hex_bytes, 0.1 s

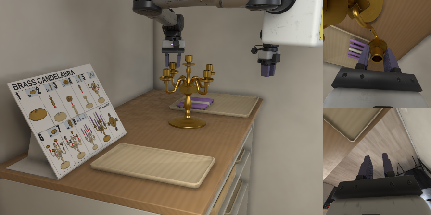R 482 272 1602, 0 100 0, 79 0 61, 28. L 50 222 1539, 0 100 1, -99 0 10, 37. Base. Camera 1321, 0 26 97, 100 -1 0

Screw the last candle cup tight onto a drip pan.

800800800800800800B407F27FF7F67FC80253A9B1800800800
